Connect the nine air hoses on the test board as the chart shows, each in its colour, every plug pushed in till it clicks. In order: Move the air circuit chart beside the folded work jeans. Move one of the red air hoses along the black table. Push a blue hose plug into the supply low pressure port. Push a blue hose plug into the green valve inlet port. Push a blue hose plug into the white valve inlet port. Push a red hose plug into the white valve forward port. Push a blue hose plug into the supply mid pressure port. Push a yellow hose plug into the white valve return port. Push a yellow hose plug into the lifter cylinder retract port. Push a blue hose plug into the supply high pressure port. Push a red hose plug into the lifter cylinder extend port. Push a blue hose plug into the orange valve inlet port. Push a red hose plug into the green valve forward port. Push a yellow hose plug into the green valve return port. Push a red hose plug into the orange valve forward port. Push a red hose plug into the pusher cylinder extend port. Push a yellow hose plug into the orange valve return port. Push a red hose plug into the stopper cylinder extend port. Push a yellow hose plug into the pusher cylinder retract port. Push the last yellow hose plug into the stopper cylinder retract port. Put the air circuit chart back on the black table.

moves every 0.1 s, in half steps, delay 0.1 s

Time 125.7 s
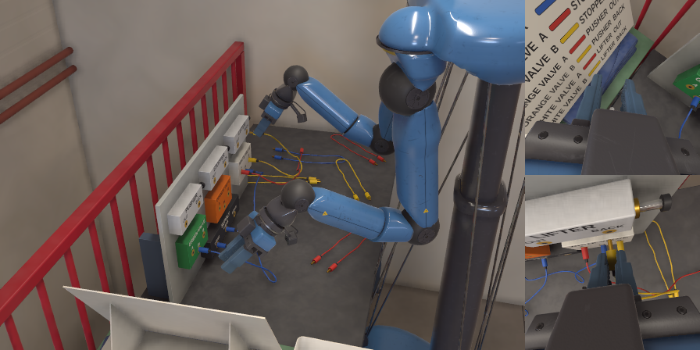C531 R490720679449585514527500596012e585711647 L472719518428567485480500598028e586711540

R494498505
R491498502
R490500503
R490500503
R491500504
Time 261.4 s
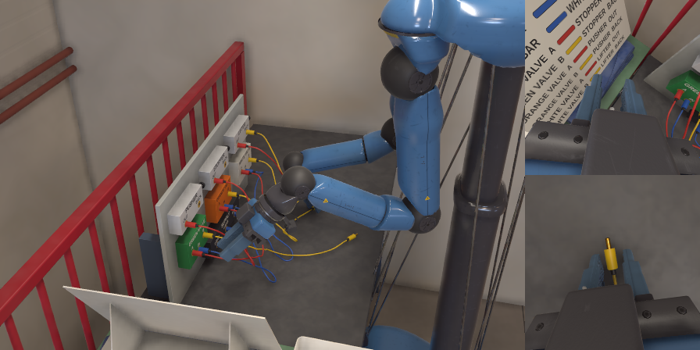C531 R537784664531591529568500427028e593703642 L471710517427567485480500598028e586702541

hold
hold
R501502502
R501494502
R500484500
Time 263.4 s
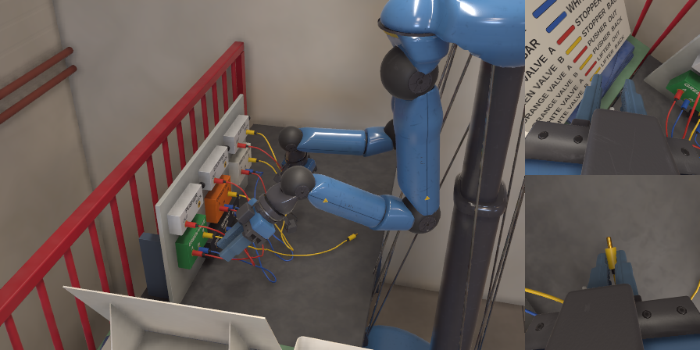C531 R525758655519594530587498450012e594704641 L471710517427567485480500598028e586702541

R429458423489438509500
R434456420490440510500
R440454415490440510500
R443454413492440509500
R449454410494440509500
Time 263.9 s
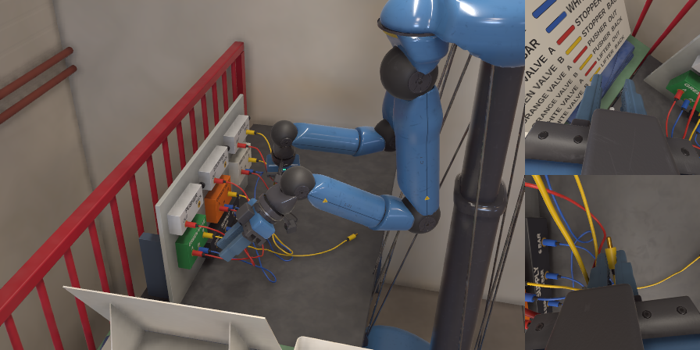C531 R507746633495597524600503507012e586703637 L471710517427567485480500598028e586702541

R455454408496440511500
R462452404496440511500
R462450401495440514500
R462448401497442515500
R465446401498442514500
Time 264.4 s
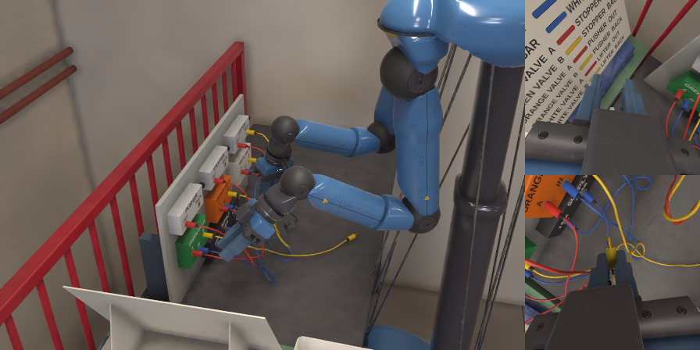C531 R495733607474596512579514560012e579701631 L471710517427567485480500598028e586702541

R460442402499444516500
R454442407499448518500
R437450427499458518500
R421462450499470516500
R421484472499480511500
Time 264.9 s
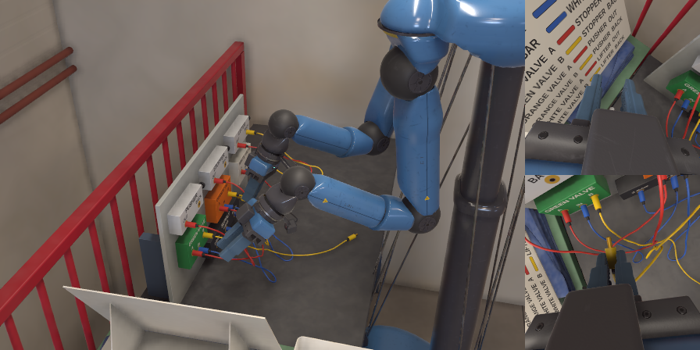C531 R482718582458590494537523590012e570696623 L471710517427567485480500598028e586702541

R430506488499488508500
R444518500499496506500
R458520504
R472518503
R481512502
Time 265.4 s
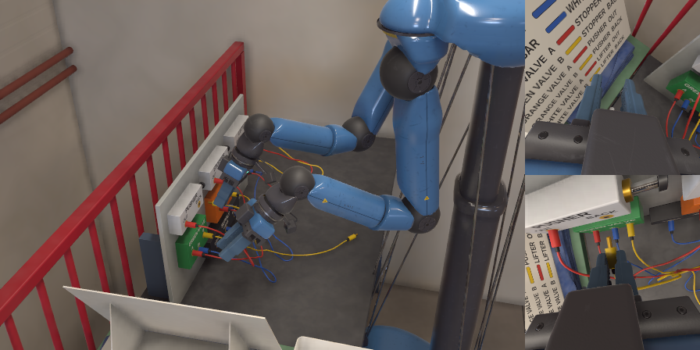C531 R465719578453588489526526593012e560691619 L471710517427567485480500598028e586702541

hold
hold
hold
hold
R496498505499500498500
R492498509499498496500
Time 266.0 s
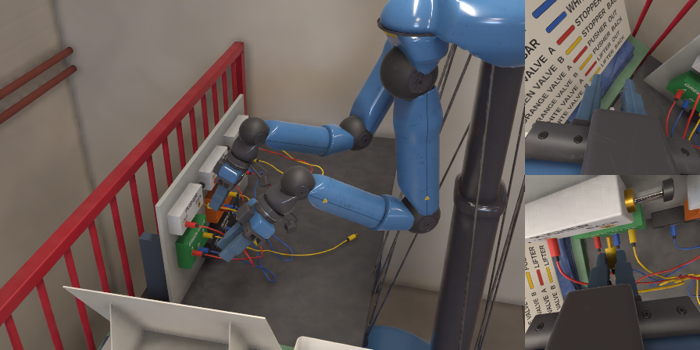C531 R462720578453587489526526593012e559690619 L471710517427567485480500598028e586702541

R490498507
R491500504
R492500503
R492500503
R491500504
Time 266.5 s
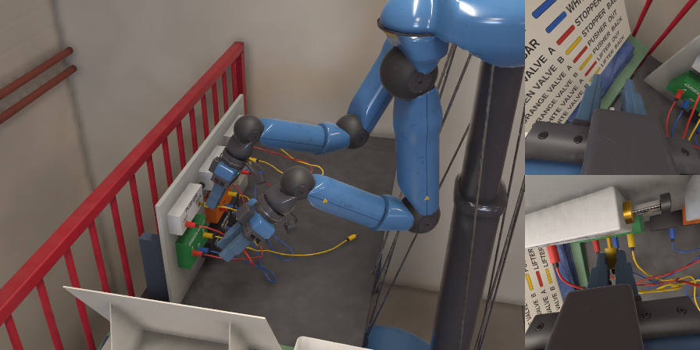C531 R460720579454588488526526593012e556689619 L471710517427567485480500598028e586702541

R485500507
R480500510
R477500513
R477500513
R477500513
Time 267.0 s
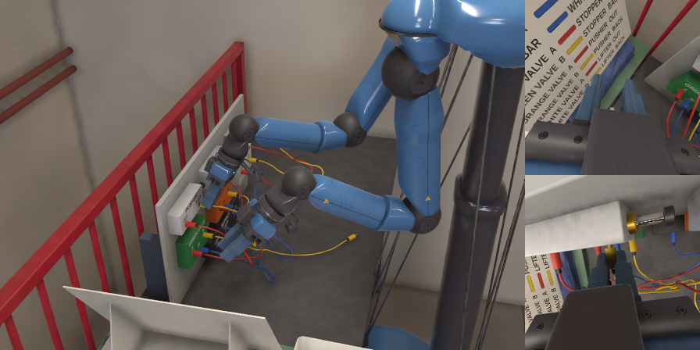C531 R457720580455589487525526593012e554688619 L472710517427567485480500598028e586702541

R480500513
hold
R487500510
R493500508
R499500506
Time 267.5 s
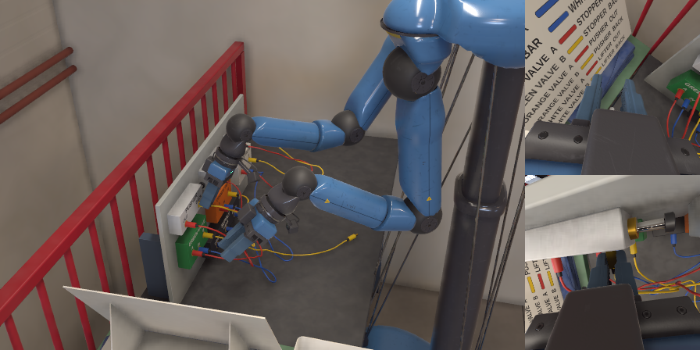C531 R456720580456589487525526593012e552687619 L472709517427567485480500598028e586703541

R504500505
R505500506
hold
hold
R503500508502502499516
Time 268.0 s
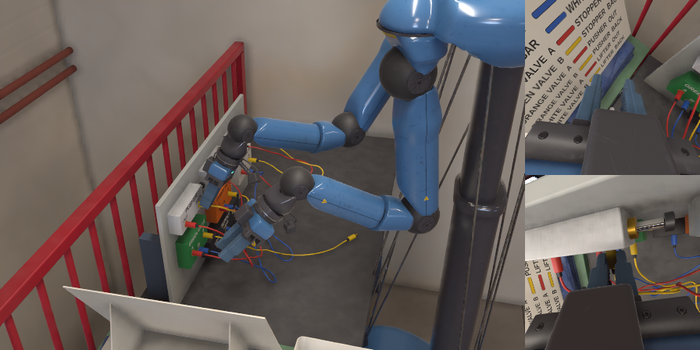C531 R456720580454588487525526593012e554688620 L471710517427567485480500598028e586702541

hold
hold
hold
hold
hold
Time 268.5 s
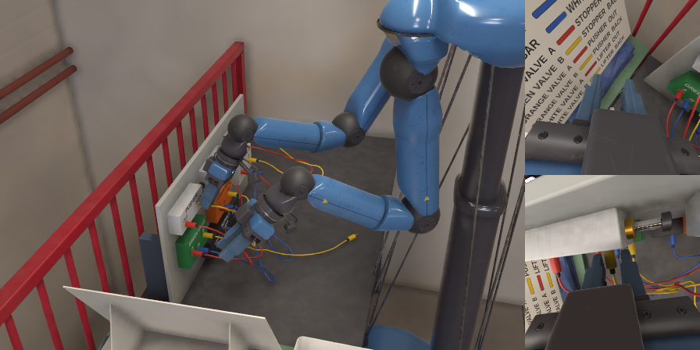C531 R456721581455588488526526593028e554688620 L471710517427567485480500598028e586702541

R504494499 L505498506499502498500
R510484497 L514498515498506497500
R526470498 L523502533495514496500
R549456498500502500500 L531508554492524493500
R571454511500510500500 L533520576490536487500
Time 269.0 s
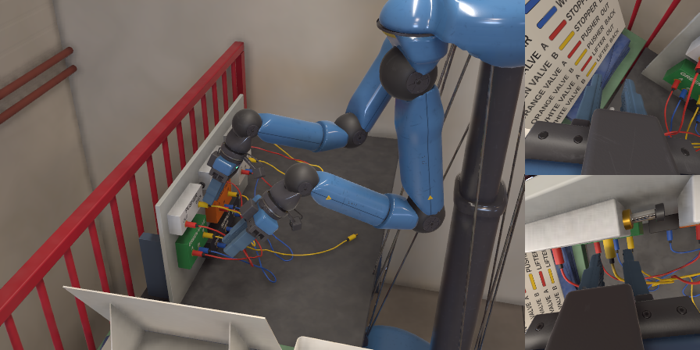C531 R460716581455588488526525593028e555689620 L474710523428568488488504599028e589702541

R590462535500520500500 L530534595492546483500
R584474564500526500500 L527544605493554480500
R561490597502526499500 L527548608493558480500
R536502619503522500500 L529550607494560482500
R517508628505518504500 L532552601495562484500
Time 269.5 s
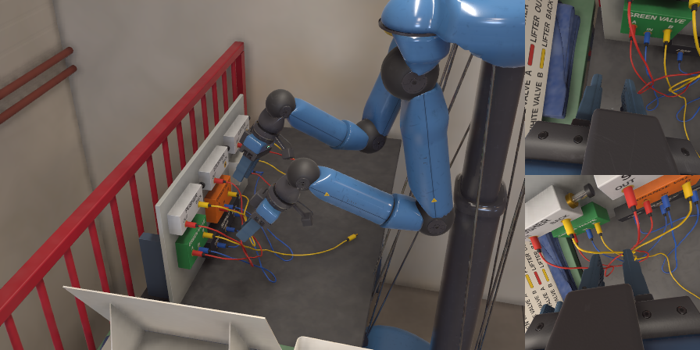C531 R480708597453588497543526587028e569697626 L483721549441579514535510593028e592701536

R511510630506514505500 L541548597495562484500
R513512626506512505500 L551540597496562485500
R519510624508510507500 L559534593497564487500
R524506627509510508500 L564530587500564487500
R530506628510510507500 L570528582500564487500
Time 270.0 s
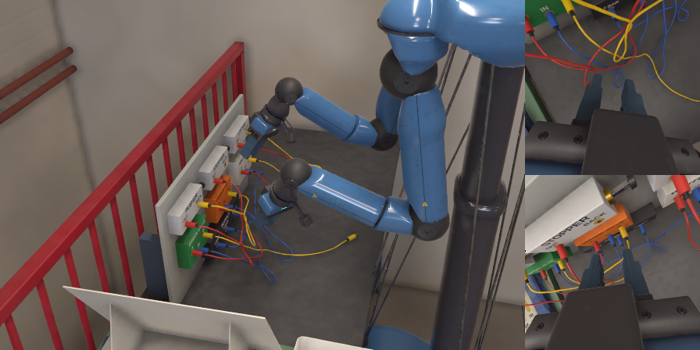C531 R484711632448585508551524582028e581702637 L495732576468587538582506557028e589702533

R533508626511510504500 L575528579501566489500
R538510625511510504500 L580526575503566490500
R542508624512510506500 L585524571504564492500
R548506619514510505500 L591526569504564492500
R557500615515510503500 L594528567506566491500
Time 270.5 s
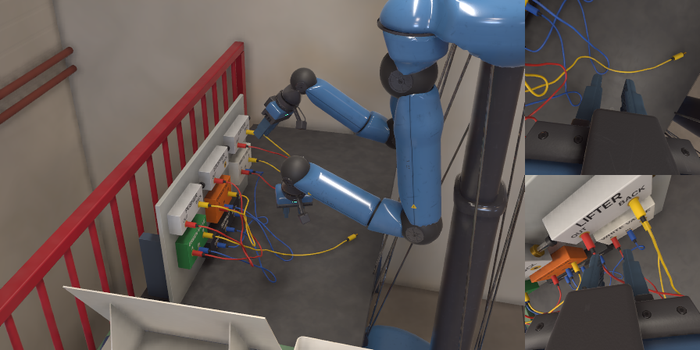C531 R494713666445581520557519580028e594704642 L517740597503588548600497500028e584702530

R565496609516512505500 L595530561507564492500
R573496605518512504500 L594532557508562494500
R582496604518512501500 L594538554508560497500
R591496599518514501500 L590548555507556500500
R592494588518514501500 L584556551507550502500
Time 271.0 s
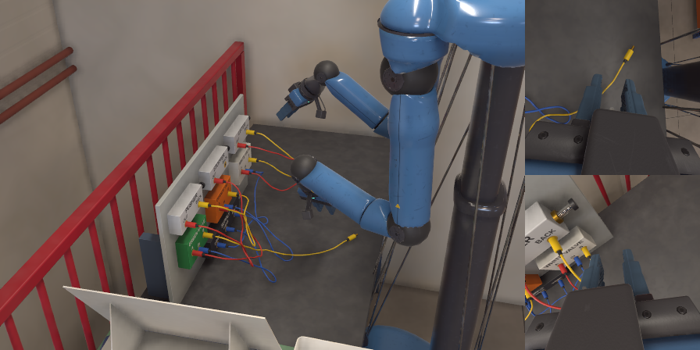C531 R513712696445575537565510576028e606704638 L543750613534585541582495444028e578703530

R588490576520514500500 L576562547506542505500
R564488557518510501500 L562564535505532504500
R528490537514504502500 L545562523504524505500
R503494520510500503500 L527552512502514503500
R497498510 L511538504
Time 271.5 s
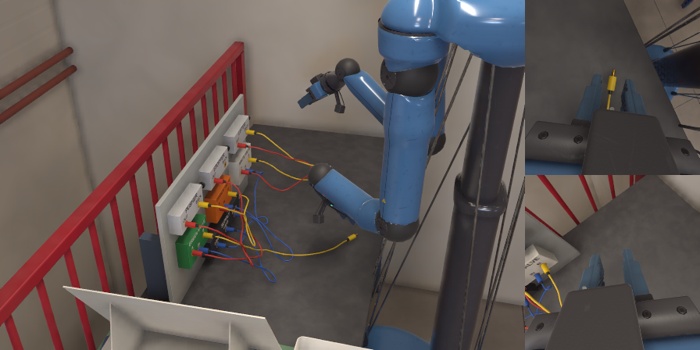C531 R529710711447567552570500571028e612703630 L560767623542585532560500420028e572704535

L503524500
hold
hold
hold
L500514497
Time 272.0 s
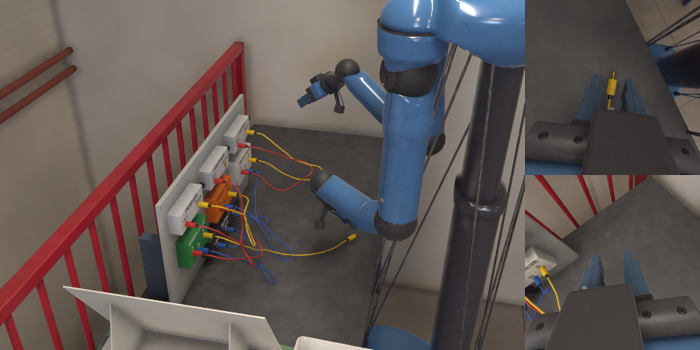C531 R529710712447567552570500571028e612703630 L561771623543585532559500420028e571704535

L500528493
L501536494
L500540497500498500500
L499536498
L499528498
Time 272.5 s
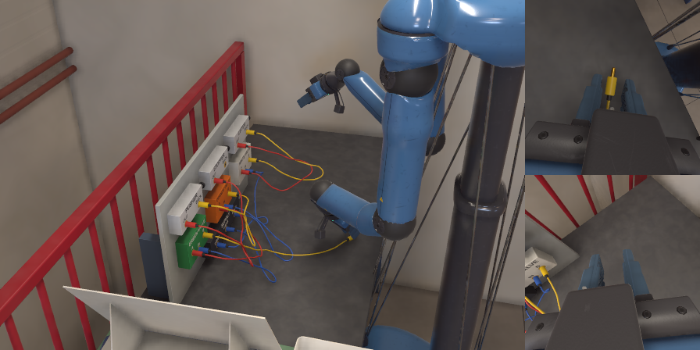C531 R529710712447567552570500571028e612703630 L561780622543585532560500420028e571704536

L500518500
L500512503500500500472
hold
hold
hold
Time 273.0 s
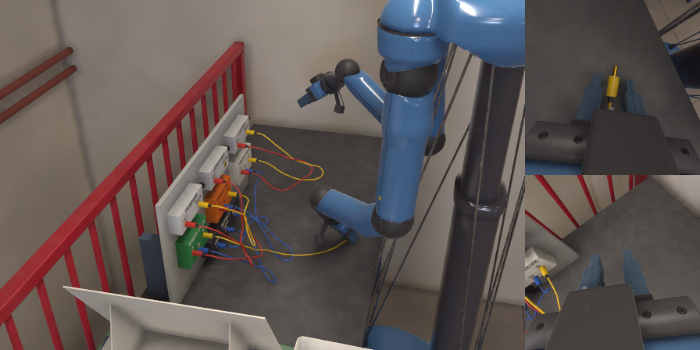C531 R529710712447567552570500571028e612702630 L561783623543585532560500420028e570704538

hold
hold
L502500499
L502490499
L500474500
L494452502498498501500
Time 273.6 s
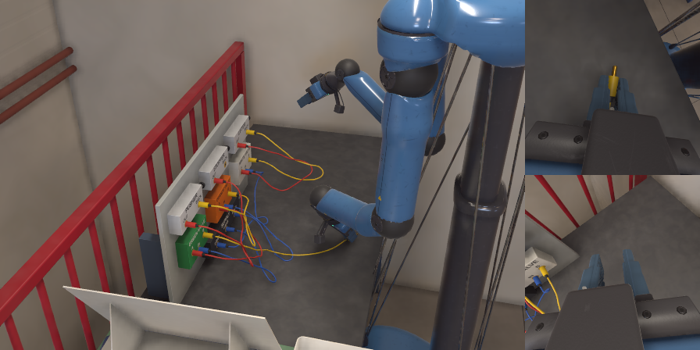C531 R529710712447567552570500571028e612703630 L561783623542585532560500420012e570704538

L485438507494492502500
L458440514488476504500
L431446522482458509500
L419452526479448511500
L418456528480442510500
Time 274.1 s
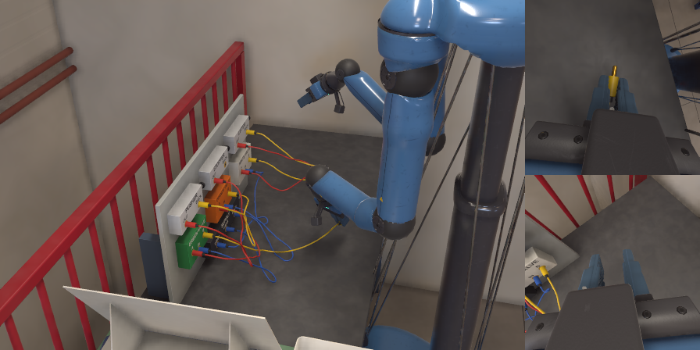C531 R529710712447567552570500571028e612703630 L552768625533589532574496433012e570704538

L418456525483440511500
L419452519487440513500
L419446516490438513500
L420444514494436512500
L422440510497436512500
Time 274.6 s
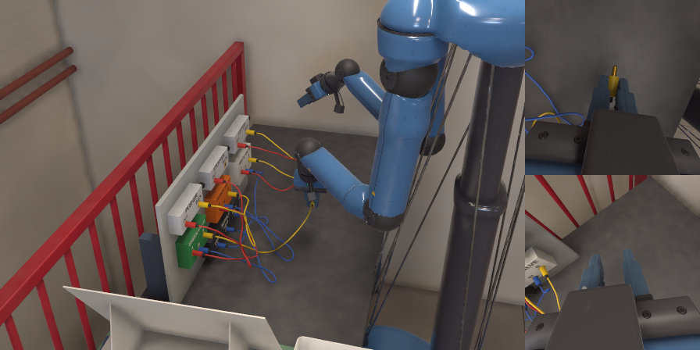C531 R529710712447567552570500571028e612703630 L529755631506596529599499484012e566703545

L424440503499436511500
L426440501503436510500
L428438502506434511500
L430436498509434511500
L434436493511436511500
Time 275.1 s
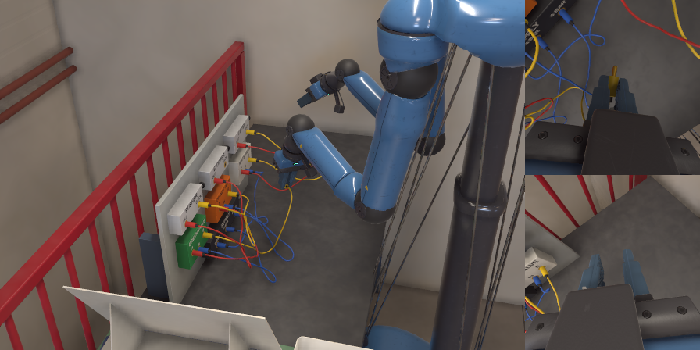C531 R529710712447567552570500571028e612702630 L508738632479595525589508544012e561702552

L435436487514436512500
L436436486516438511500
L442444484516444511500
L447452487516450511500
L450470493513460507500
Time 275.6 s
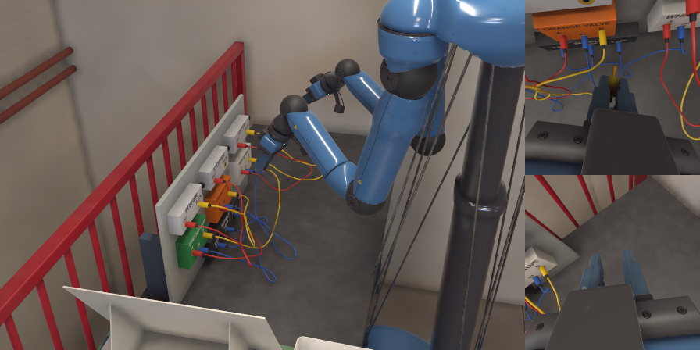C531 R529710712447567552570500571028e612702630 L490721629457588518548506587012e557701557

L453486498510472507500
L458504504505486504500
L464516510503496500500
L474516509
L484512505
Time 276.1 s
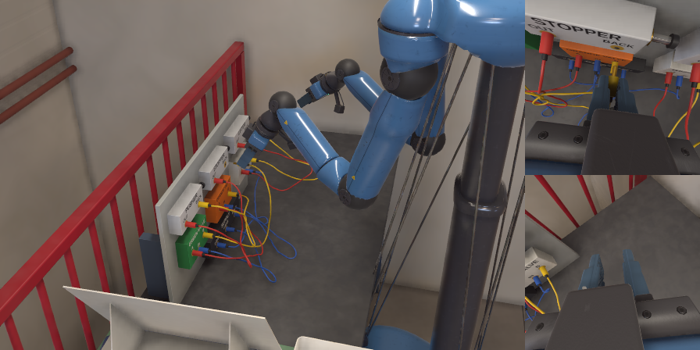C531 R529710712447567552570500571028e612702630 L478719629449585514527500596012e553699561

hold
hold
hold
hold
hold
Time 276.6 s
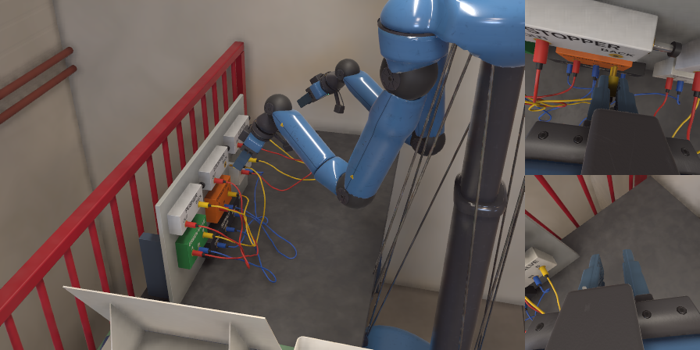C531 R529710712447567552570500571028e612702630 L476720629449585515527500596012e552699561

L493496500499500498500
L487492503499502498500
L488494504499502498500
L491498502
L493500500
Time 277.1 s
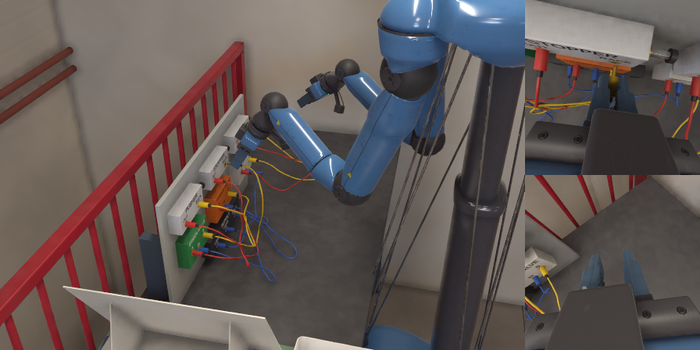C531 R529710712447567552570500571028e612702630 L474719630450585514528500596012e550698563

L493500500
L491500502
L487498503
L486498505
L489498506
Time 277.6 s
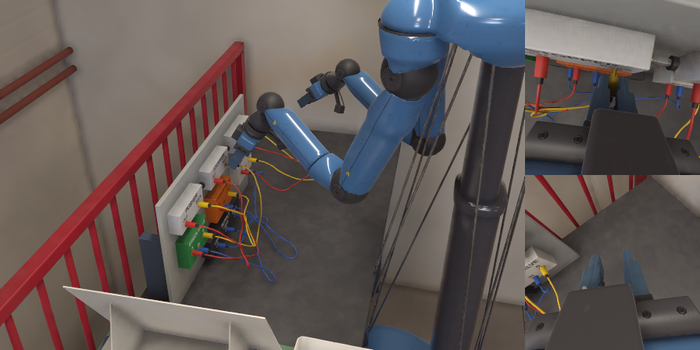C531 R529710712447567552570500571028e612703630 L472720630451586514528500596012e548697564

L492498503
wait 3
L495498504501500502514
L495498504501500502508
hold
hold
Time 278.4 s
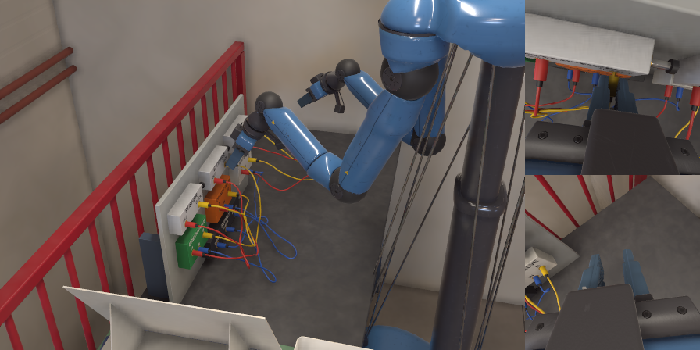C531 R529710712447567552570500571028e612703630 L471720630451586514528500596012e548697565

hold
hold
L503500498
L506500498501500502500
L506500498500498503500
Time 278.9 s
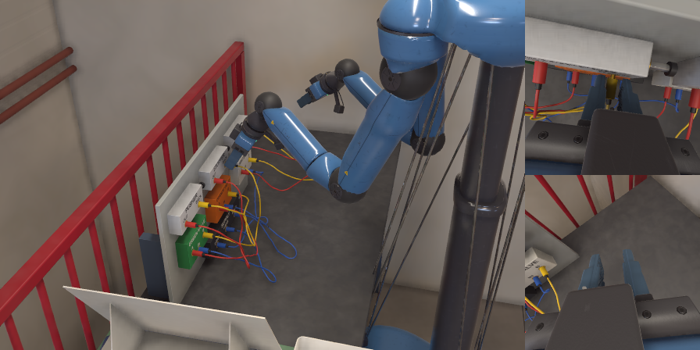C531 R529710712447567552570500571028e612702630 L470720631450586514528500596020e548697564

L506500498
hold
hold
L502500499501500502480
L502500499
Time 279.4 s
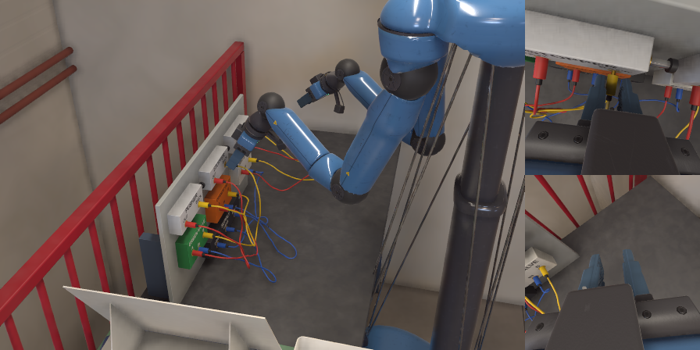C531 R529710712447567552570500571028e612702630 L471720630449585514527501596020e549697564

hold
hold
hold
hold
L498500501
L492500503
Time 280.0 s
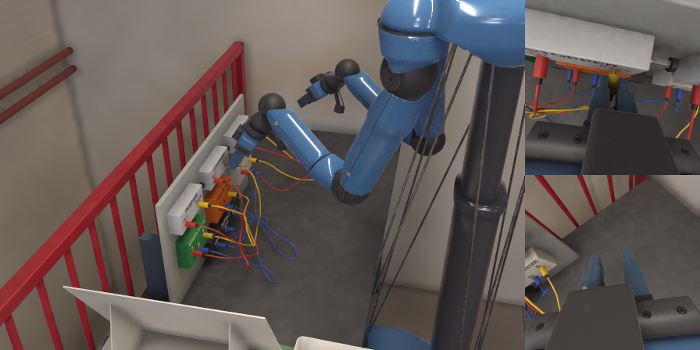C531 R529710712447567552570500571028e612703630 L472720630449585514527500596012e549697564

L486500505
L479498506500500500500
L475498507
L473498508
L474498509
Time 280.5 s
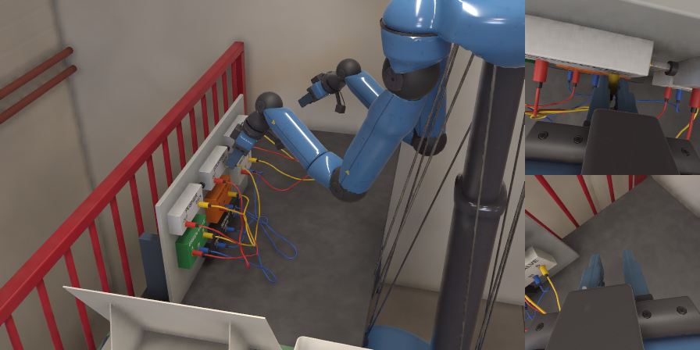C531 R529709712447566552570500571028e612703630 L470720631450586513527501596012e547696565

hold
hold
L484498505
L492498503
L498500501
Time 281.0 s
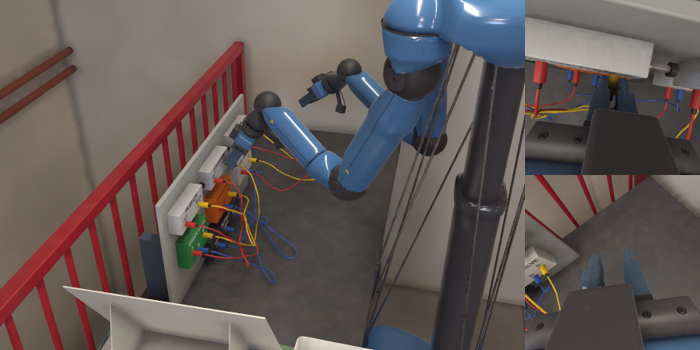C531 R530709712447566552570500571028e612703630 L470720631451586513527501596012e547696565

L503500500
L503500500
hold
hold
L504498499
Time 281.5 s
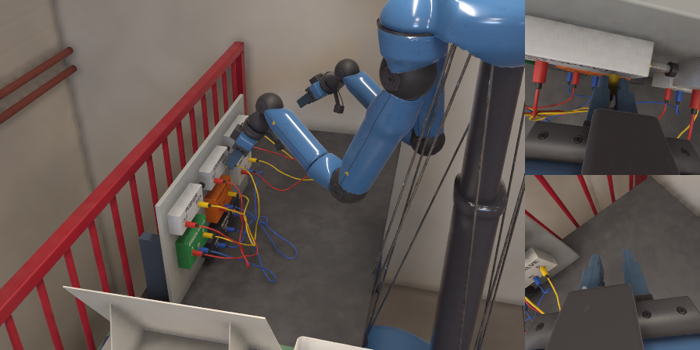C531 R529710712447567552570500571028e612702630 L470720631449585514527501596012e548697564

L506498498
hold
hold
hold
L509500498500500500516
hold
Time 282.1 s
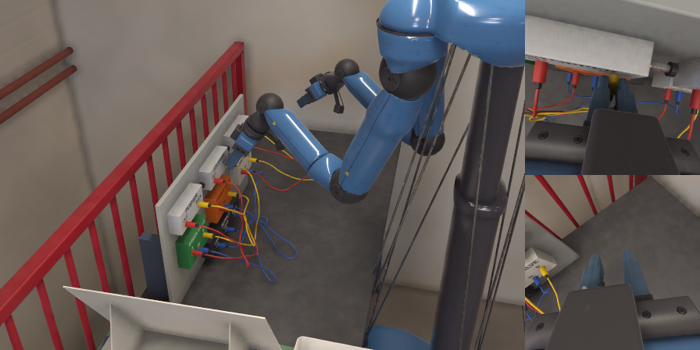C531 R528710712447567552570500571028e612703630 L470720631448584514527500596012e549697564

hold
hold
hold
L502498499
R498494501 L502494499
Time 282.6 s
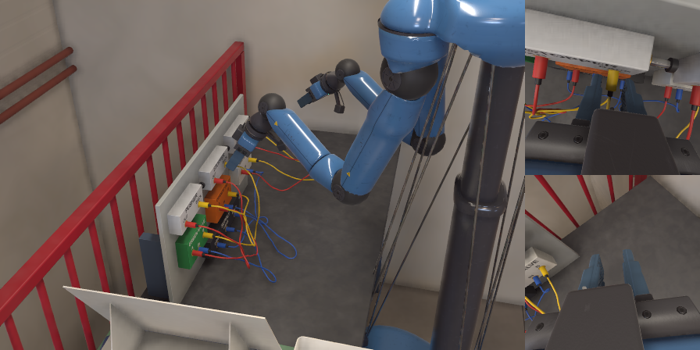C531 R529710712447567552570500571028e612702630 L472720630448584514527500596028e549697564

R492486506502500503500 L508484497
R484472512508500507500 L524470492499500498500
R478452517511500511500 L545460483
R473432523516500518500 L544462456493496498500
R470414530521500521500 L526474415487492493500
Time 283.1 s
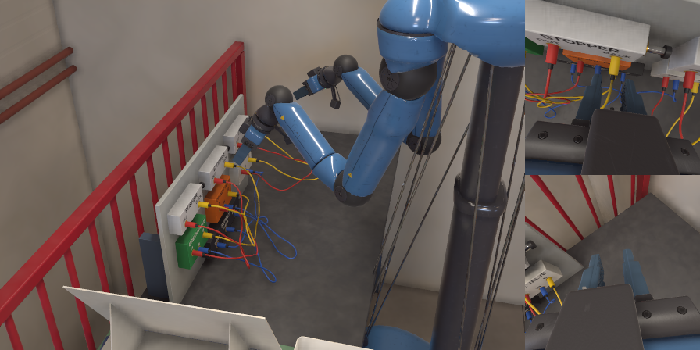C531 R525702715443560556570500571028e610703632 L478713627449585513527501596028e551698563

R470406530523500523500 L495490388487490493500
R471410525521500521500 L462506381493490498500
R478426517518500517500 L446510377500488500500
R486450511513500510500 L450506375502488503500
R493474508506500505500 L460502375503490508500
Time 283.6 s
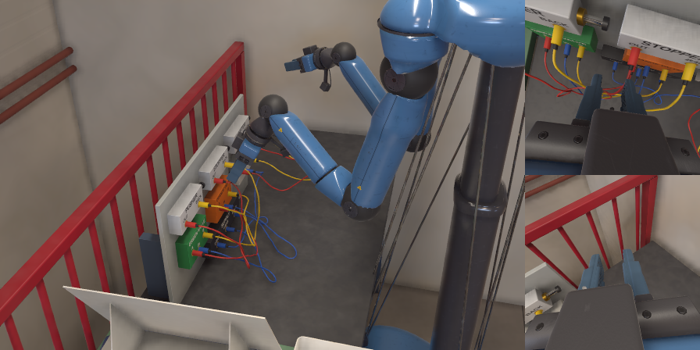C531 R518679722434537565570500571028e604704638 L472712597451587504518506598028e554701552

R500488503 L470502375504488509500
L477500374506486511500
L483500372504486512500
R500500500 L488496373503486513500
L495488375502484516500
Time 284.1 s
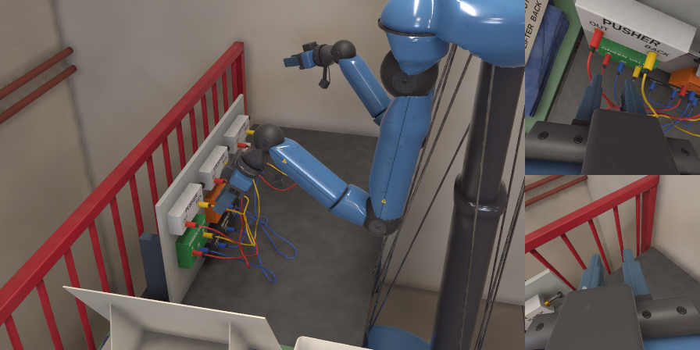C531 R517677723433535566570500571028e603704639 L466712562443582502506502600028e564704540

L505482375501482517500
L520480374501482517500
L528482378499480518500
L528488388496478518500
L520496411497480515500
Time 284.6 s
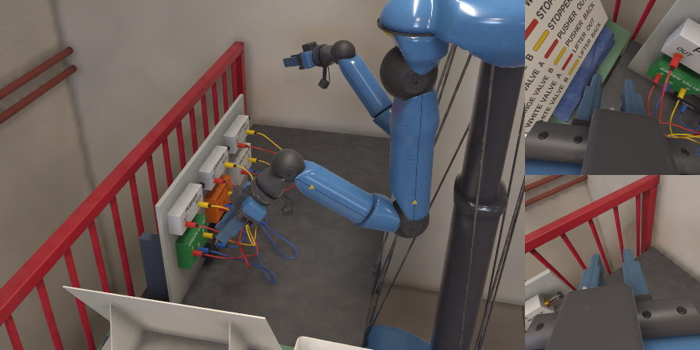C531 R517677723433535566570500571028e603704639 L470708528431572492490501599028e579703538

L506506442499484511500
L497512470499490508500
hold
hold
hold
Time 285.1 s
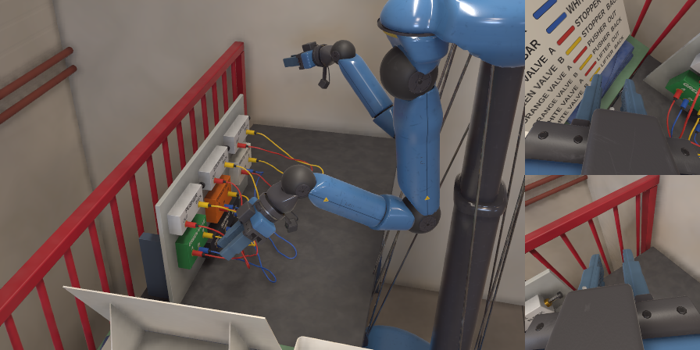C531 R517677723433535566570500571028e603704639 L471709518427567485480500598028e586702541

hold
hold
R500498500
R500490500e502490499 L500490500e500490500
R500474500e502472499 L500474500e500472500
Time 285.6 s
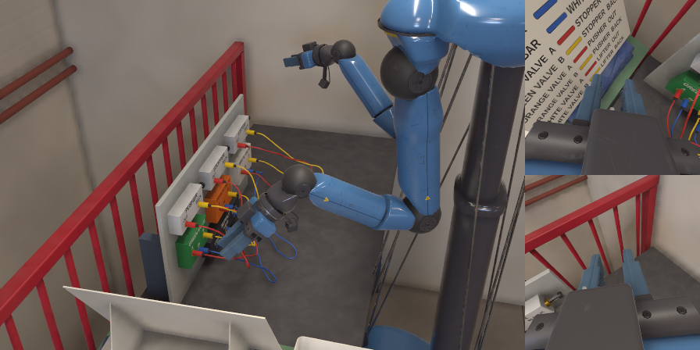C531 R517677723433535566570500571028e603704639 L472709518427567485480501598028e586702541

R500462500e502460499 L500460500e500460500
R500460500e503458498 L502460499e500458500
R502470499e503468498 L502470499e500468500
R502484499e502484499 L500486500e500484500
R500496500
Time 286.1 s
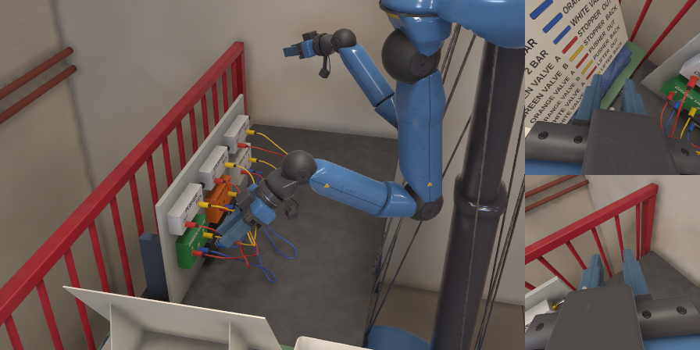C531 R517668722433535566570500571028e603695639 L472700518427567485480501598028e586693541

hold
hold
hold
hold
B494502500
B482507501
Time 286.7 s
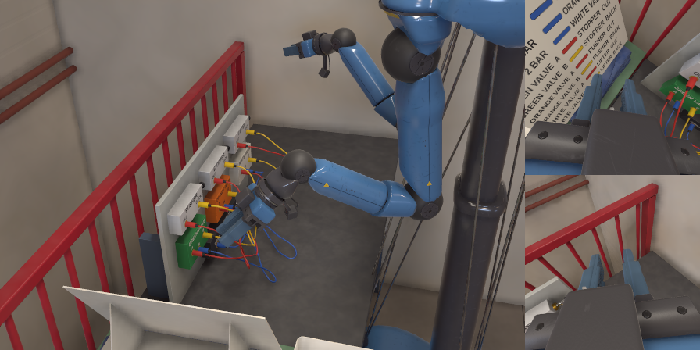C531 R517668723433535566570500571028e603694639 L472700518427567485480501598028e586693541

B470512502
B460515503
B454518504
B452519504
B455517503
